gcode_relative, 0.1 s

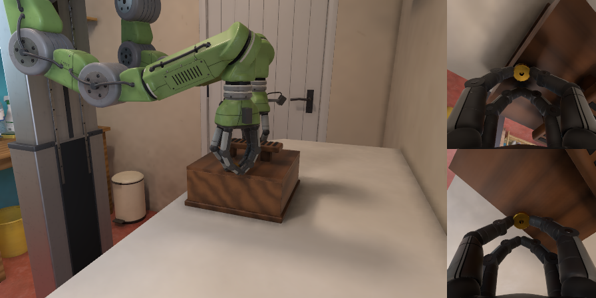R 548 -118 116, 1 0 -100, 71 70 0, 18, tips 19 -17 146, 18 17 146, -18 3 145, -18 -6 145. L 522 99 115, -1 -1 -100, 56 -83 0, 18, tips 19 17 145, 18 -17 146, -18 -4 146, -18 5 145. Base. Camera 763 -740 333, -36 90 -26, 93 37 0

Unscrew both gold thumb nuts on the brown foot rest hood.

T1 G91 G1 X0.9 Y0.5 Z0.1 A-0.1 B-0.1 C2.5 S3.5
T2 G91 G1 X0.4 Y-0.5 Z0.1 A0.0 B0.1 C2.8 S2.7
